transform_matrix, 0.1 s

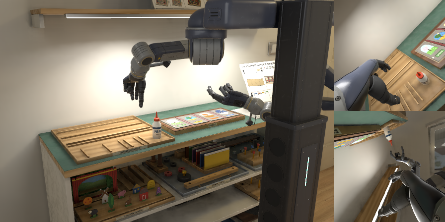R 340 -81 1043, 86 0 51, 4 100 -7, 89, tips 14 -5 125, 24 98 125, 6 99 125, -10 40 66, -22 39 59. L 414 288 1022, 8 2 -100, -98 20 -7, 83, tips 15 2 124, 24 -96 126, 7 -96 126, -10 -40 66, -21 -39 59. Base. Camera -711 851 1337, 82 -51 -28, -53 -85 -1
right matrix: 0.511 0.044 0.859 0.340 -0.082 0.997 -0.001 -0.081 -0.856 -0.070 0.513 1.043; gripper: 0.089; thumb: 0.014 -0.005 0.125; index: 0.024 0.098 0.125; middle: 0.006 0.099 0.125; ring: -0.010 0.040 0.066; little: -0.022 0.039 0.059
left matrix: -0.201 -0.976 0.078 0.414 -0.979 0.203 0.015 0.288 -0.031 -0.074 -0.997 1.022; gripper: 0.083; thumb: 0.015 0.002 0.124; index: 0.024 -0.096 0.126; middle: 0.007 -0.096 0.126; ring: -0.010 -0.040 0.066; little: -0.021 -0.039 0.059
base: 0.000 0.000 0.000

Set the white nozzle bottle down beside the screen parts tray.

right matrix: 0.511 0.044 0.859 0.340 -0.082 0.997 -0.002 -0.081 -0.856 -0.070 0.513 1.043; thumb: 0.015 -0.005 0.125; middle: 0.006 0.099 0.126; little: -0.021 0.039 0.059
left matrix: -0.176 -0.978 0.108 0.419 -0.984 0.178 0.013 0.322 -0.032 -0.104 -0.994 1.028
